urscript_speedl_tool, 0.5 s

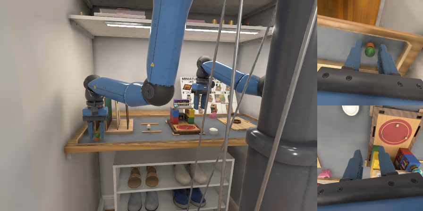R 221 196 860, -2 100 4, -91 -1 -42, 34. L -262 293 683, 0 100 0, -99 0 -14, 35. Base. Camera 328, 1 22 98, 100 -2 0

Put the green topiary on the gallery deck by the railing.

speedl(in_tool([-0.019, -0.115, 0.013, -0.04, -0.04, -0.62]), a=5) # right
rq_move(154) # right
speedl(in_tool([0.000, -0.001, 0.014, 0.00, 0.00, 0.00]), a=5) # left
rq_move(133) # left
set_base([0.000, 0.000, 0.000])
